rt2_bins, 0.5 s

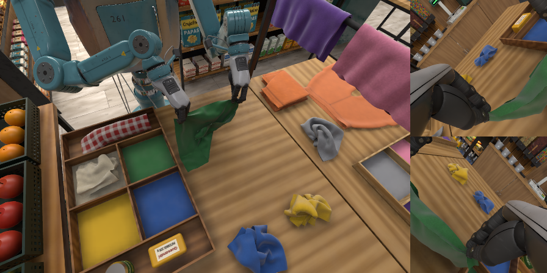R 539 31 915, 10 1 -100, 97 21 10, 0, tips 15 39 125, 22 47 125, 4 46 125. L 541 222 924, 11 -2 -99, -98 19 -11, 0, tips 12 -40 124, 21 -48 125, 5 -49 124. Base. Camera 889 -71 1379, -47 26 -85, 42 91 4

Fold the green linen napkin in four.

0 149 125 165 130 120 132 255 128 128 128 128 128 128 128 128 128 148 125 164 127 121 116 255 128 128 128 128 128 128 128 128 128 128 128 128
